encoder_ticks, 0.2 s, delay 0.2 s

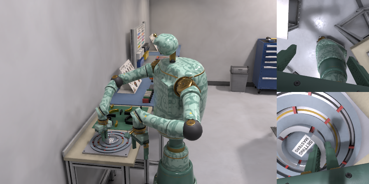R joints 78 18 -105 78 102 -81 -32, 478 -90 907, 0 -1 -100, 88 47 0, 13. L joints 56 69 -65 129 108 -109 108, 337 297 1023, 0 0 -100, 27 -96 0, 110. Torso joints 435. Base. Camera 634 1437 1804, -24 -91 -35, -96 26 -3
2936,2257,853,2932,3208,1131,1685,13,2682,2831,1305,3514,3280,807,3277,110,435,0,0,2048

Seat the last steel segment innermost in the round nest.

2925,2254,852,2922,3195,1142,1679,0,2682,2831,1305,3514,3280,807,3276,110,435,0,0,2048
